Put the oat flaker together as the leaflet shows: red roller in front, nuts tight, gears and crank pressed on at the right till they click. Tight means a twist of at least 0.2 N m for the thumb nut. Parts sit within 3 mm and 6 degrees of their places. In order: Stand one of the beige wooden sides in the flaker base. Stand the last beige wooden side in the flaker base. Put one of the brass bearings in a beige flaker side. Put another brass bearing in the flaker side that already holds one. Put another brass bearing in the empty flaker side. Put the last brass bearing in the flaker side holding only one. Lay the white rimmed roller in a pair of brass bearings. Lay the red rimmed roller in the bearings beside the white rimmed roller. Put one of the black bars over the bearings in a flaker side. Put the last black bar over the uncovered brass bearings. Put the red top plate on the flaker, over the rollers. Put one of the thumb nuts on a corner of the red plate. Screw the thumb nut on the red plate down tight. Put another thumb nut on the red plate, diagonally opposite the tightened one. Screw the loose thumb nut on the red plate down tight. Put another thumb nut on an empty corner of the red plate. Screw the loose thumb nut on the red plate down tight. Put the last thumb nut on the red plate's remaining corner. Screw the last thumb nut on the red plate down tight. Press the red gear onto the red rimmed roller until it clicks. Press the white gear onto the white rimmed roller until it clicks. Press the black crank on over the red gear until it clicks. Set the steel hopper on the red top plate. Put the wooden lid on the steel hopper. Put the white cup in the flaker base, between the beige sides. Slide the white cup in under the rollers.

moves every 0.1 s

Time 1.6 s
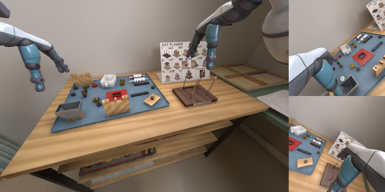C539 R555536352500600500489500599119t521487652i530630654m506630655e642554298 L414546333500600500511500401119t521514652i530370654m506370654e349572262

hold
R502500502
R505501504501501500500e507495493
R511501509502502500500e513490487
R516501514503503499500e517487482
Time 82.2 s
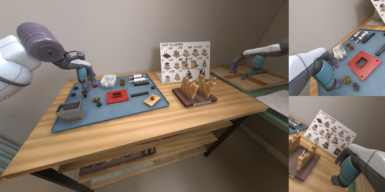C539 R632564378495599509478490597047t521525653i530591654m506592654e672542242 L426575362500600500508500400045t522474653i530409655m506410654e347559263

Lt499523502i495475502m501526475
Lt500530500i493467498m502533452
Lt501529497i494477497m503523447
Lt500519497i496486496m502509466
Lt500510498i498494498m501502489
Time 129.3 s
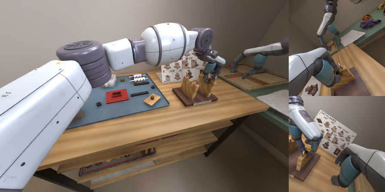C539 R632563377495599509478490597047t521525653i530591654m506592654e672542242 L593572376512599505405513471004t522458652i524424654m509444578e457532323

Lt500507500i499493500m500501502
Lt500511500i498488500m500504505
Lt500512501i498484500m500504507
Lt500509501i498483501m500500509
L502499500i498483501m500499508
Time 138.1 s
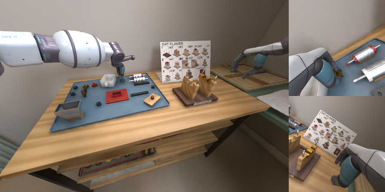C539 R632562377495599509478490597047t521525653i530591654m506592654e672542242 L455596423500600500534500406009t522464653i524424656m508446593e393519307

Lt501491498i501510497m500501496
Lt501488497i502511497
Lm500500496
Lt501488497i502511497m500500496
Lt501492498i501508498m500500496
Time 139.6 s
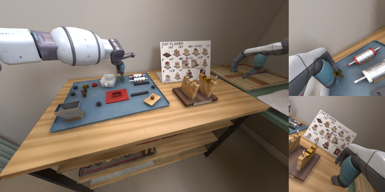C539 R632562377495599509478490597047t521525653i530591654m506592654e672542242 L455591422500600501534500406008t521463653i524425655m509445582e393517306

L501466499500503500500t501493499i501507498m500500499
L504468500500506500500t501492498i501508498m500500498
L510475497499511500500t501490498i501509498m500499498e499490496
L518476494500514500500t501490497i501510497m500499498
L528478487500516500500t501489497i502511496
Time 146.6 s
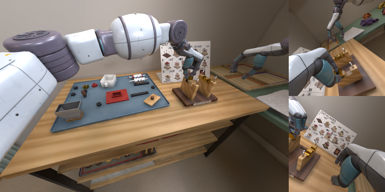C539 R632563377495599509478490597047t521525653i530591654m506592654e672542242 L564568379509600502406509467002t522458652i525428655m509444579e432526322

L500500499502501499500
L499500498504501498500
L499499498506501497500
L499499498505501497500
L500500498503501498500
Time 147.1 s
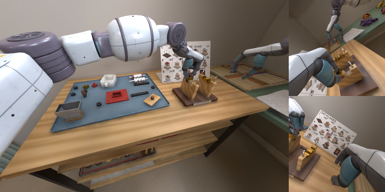C539 R632563378495599509478490597047t521525653i530591654m506592654e672542242 L564567378513599509406515470002t522458652i525428655m509444579e429526321

L500500499
hold
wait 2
L500501500
L500502500
L500502500
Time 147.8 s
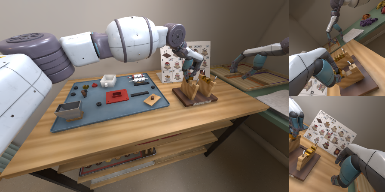C539 R632563377495599509478490597047t521525653i530591654m506592654e672542242 L564568378514599510406516470002t522458652i525428655m509444579e428527321

L499502500
L499502500
L500502500
L500502500
L500503500
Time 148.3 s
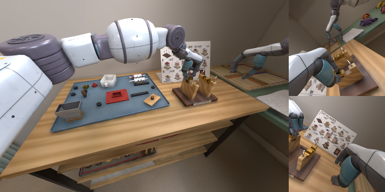C539 R632563377495599509478490597047t521525653i530591654m506592654e672542242 L564569378514599510406516470002t522458652i525428655m509444579e428528321

L500504500
L500504500
L500503500
L500503500
L500503500
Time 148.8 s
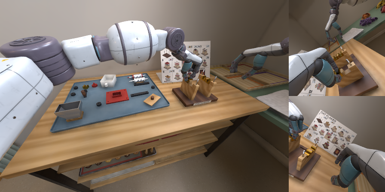C539 R632563377495599509478490597047t521525653i530591654m506592654e672542242 L564571378513599510406516470002t522458652i525428655m509444579e428529321

L500503500
L500503500
L500503500
L500503500
L500504500
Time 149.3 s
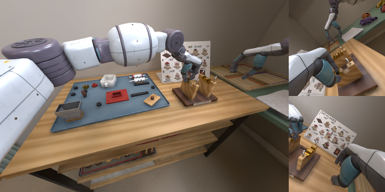C539 R632563378495599509478490597047t521525653i530591654m506592654e672542242 L564573378514599510406516470002t522458652i525428655m509444579e428530321

L500500500
hold
hold
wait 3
Lt501493498
Lt500497499i500505498
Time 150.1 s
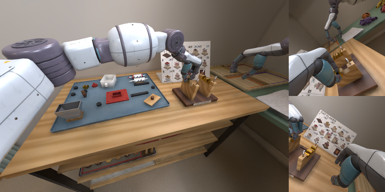C539 R632563377495599509479490597047t521525653i530591654m506592654e672542242 L564573378514599510406516470002t523458652i525428655m509444579e428530321

Lt500501500i500499500
hold
Lt500501500i500499500
Lt500501500i500499500
Lt500502500i500498500
Lt500505500i499493500m500500501
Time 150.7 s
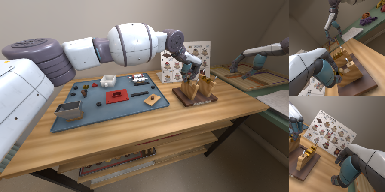C539 R632563377495599509478490597047t521525653i530591654m506592654e672542242 L564573378513599510406516470005t522460652i525426655m509444579e428530321

Lt500509501i498487500m500502505
Lt499512501i497481500m500504507
Li496480500m500500506
L501500500t499505500i498491500m500499508
Li500501500m500499507
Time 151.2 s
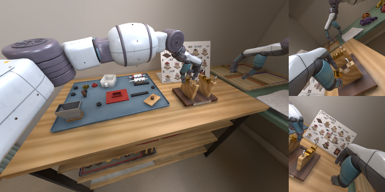C539 R632563378495599509479490597047t521525653i530591654m506592654e672542242 L564573378514599510406516470027t521473653i521405654m509446587e428530321

Li500505501
hold
Li500503500
hold
hold
L500496500
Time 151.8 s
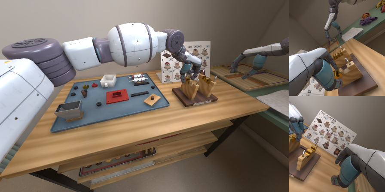C539 R632563378495599509478490597047t521525653i530591654m506592654e672542242 L564573378514599510406516470024t521473653i522411655m509446592e428530321

L500489500
L500479499
L499471499
L499469499e502483498
L498472499500499500500
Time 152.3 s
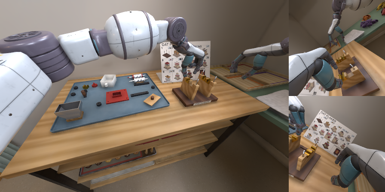C539 R632563378495599509478490597047t521525653i530591654m506592654e672542242 L564562378514599510406516470024t521473653i522411655m509446592e428525321

L493479499499496501500
L483488501497492503500
L471494502496490504500e483483493
L461495503496489504500
L451495505496489504500e467486488
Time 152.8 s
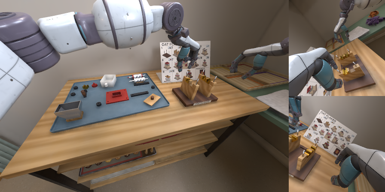C539 R632563377494599509478490597047t521525653i530591654m506592654e672542242 L552555378508599507410510457024t521473653i522411655m509446592e421516318

L446495506496490504500
L446496506495490504500e466490486
L449498505495490504500
L453499504497490503500
L458500504499490502500e472494486
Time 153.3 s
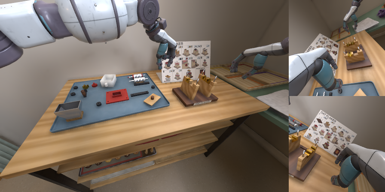C539 R632563377494599509478490597047t521525653i530591654m506592654e672542242 L525553380501600501420502440024t521473653i522411655m509446592e403512310

L458501505499491501500
L457501507499491501500e472497485
L455502507500491501500
L456502506500491500500
L456505505500491500500e473501483
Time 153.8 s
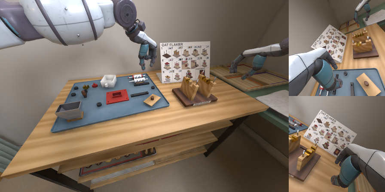C539 R632564378495599509478490597047t521525653i530591654m506592654e672542242 L502555383500600501431501427024t521473653i522411655m509446592e388513302

L456504506500491500500
L456504506500491501500
L458504505500491501500e477501483
L459505505500491500500
L459505506500491500500
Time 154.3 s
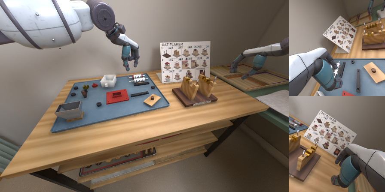C539 R632563378494599509478490597047t521525653i530591654m506592654e672542242 L479557386501600501444501417024t521473653i522411655m509446592e375514293

L458506505499490500500e480503483
L457505504499491501500
L456504504500491501500
L456504505500491501500e482502482
L457504505500491500500
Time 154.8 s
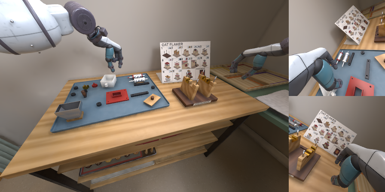C539 R632563378495599509479490597047t521525653i530591654m506592654e672542242 L456559388500600500459500409024t521473653i522411655m509446592e364516283

L458504506500491500500
L458506506500490501500e486504485
L458508507500490501500
L458508507500491500500e488504486
L458510507500491500500
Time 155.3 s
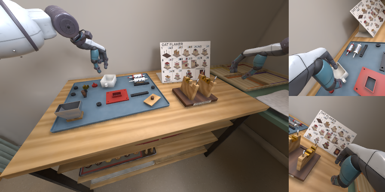C539 R632563377495599509479490597047t521525653i530591654m506592654e672542242 L434562391500600500475500403024t521473653i522411655m509446592e357518275

L460508507500491500500
L462508506500492501500e491504489
L462511505500493501500
L461514504500493501500
L460520505500493500500e490510488
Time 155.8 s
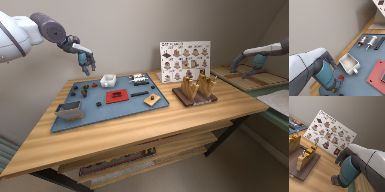C539 R632563377495599509479490597047t521525653i530591654m506592654e672542242 L413568394500600500490500401024t521473653i522411655m509446592e351522269

L458522506501493500500
L463521505500494500500
L470518504500495501500e495507494
L478512504501496501500
L486508503
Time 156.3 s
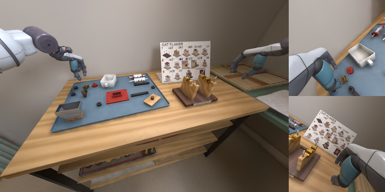C539 R632563378495599509478490597047t521525653i530591654m506592654e672542242 L395578397500600501500501400024t521473653i522411655m509446592e348526265

L492505502500499500500
L496502501500499500500
hold
hold
hold
hold
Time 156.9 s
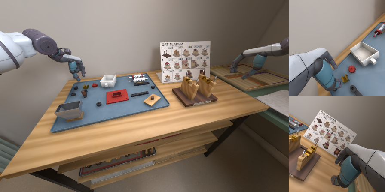C539 R632563378495599509479490597047t521525653i530591654m506592654e672542242 L393579397500600501501501400024t521473653i522411655m509446592e348527265

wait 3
L500501500t500499500i500501500
L500503501t500497500i500503500
L501506501t500499500i500501500
L501508500t500499500i500502500
L500512499t501495499i501505499m500500499
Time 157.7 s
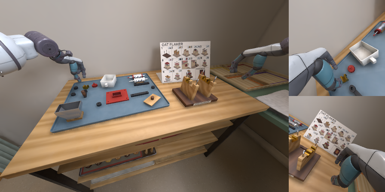C539 R632563378495599509478490597047t521525653i530591654m506592654e672542242 L393582397500600501501501400022t521471653i522413655m509446592e348528265

L499514500500501500500t500498500i500502500m500500501e499502499
L499515500t500497500i500503500m500499500
L500513501t500501501i500499501m500500501
L500514501
L500514501t500501500i500499500
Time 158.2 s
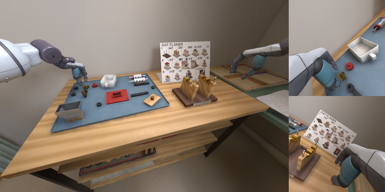C539 R632564378495599509478490597047t521525653i530591654m506592654e672542242 L393590398500600500500500400019t522470654i523415655m509446593e348531265

L500515500
L500514500
L500511501
L500509501
L501507500
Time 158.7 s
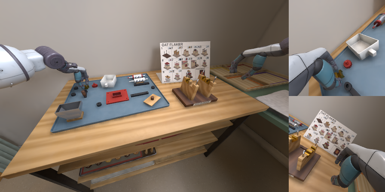C539 R632564378495599509478490597047t521525653i530591654m506592654e672542242 L393596398500600501500501400019t522470653i523415655m509446593e348533266

L500505499
hold
L500501500
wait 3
Lt500496500i500503500
Lt500495500i500505500
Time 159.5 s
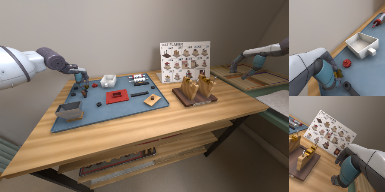C539 R632564378495599509478490597047t521525653i530591654m506592654e672542242 L393597398500600501500501400018t522469653i523415655m509446593e348534266

Lt500495500
Lt500496500i501505500
Lt500496500i501505500
Lt500496500i501505500
Lt499501500i500505500
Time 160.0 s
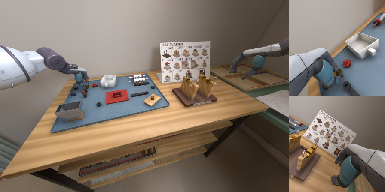C539 R632564378495599509479490597047t521525653i530591654m506592654e672542242 L393597398500600501500501400008t522463653i524422655m509446593e348534266

Lt500496499i500505499m500500499
Lt500491497i501509497m500500496
Lt502485496i502511496
Lm500500496
Lt501491498i501507498m500500496
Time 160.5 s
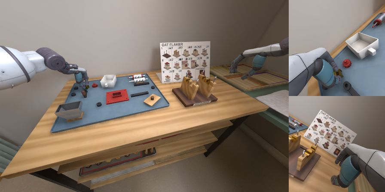C539 R632564378495599509478490597047t521525653i530591654m506592654e672542242 L393597398500600501500501400006t521461653i524424655m509446589e348534266

Lt501494499i501506499m500500496
Lm500500496
Lm500500496
Lm500500496
hold
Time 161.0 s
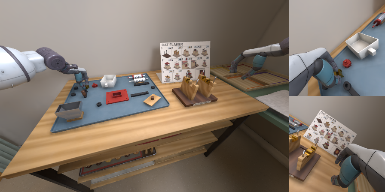C539 R632564378495599509478490597047t521525653i530591654m506592654e672542242 L393597398500600501500501400007t521462653i524424655m509446583e348534266

Lm500499497
hold
L500497500
L500491500e500494499
L500483499
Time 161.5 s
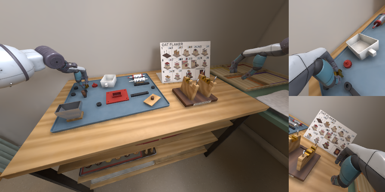C539 R632563378495599509478490597047t521525653i530591654m506592654e673542242 L393594398500600501500501400007t521462653i524424655m509445580e348533265

L500475498t502492498i501507498m500500499
L500469499500501500500
Re500500501 L501467499500502500500t501491498i501509497e501487499
L505470499500503500500t501489498i501510497
L512475499500506500500t501488497i501511497
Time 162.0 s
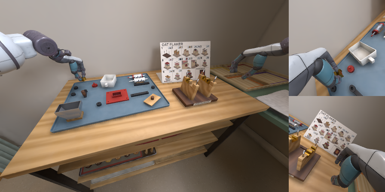C539 R632563378495599509478490597047t521525653i530591654m506592654e672542242 L395579397500600501497501400007t522462653i524424655m509445579e348527265

L522480497500508500500t502486496i502512496
L530483496500508500500t502485495i502514495
L538483494500508500500e506491507
L545483491500508500500t502486496
L549484489500508500500
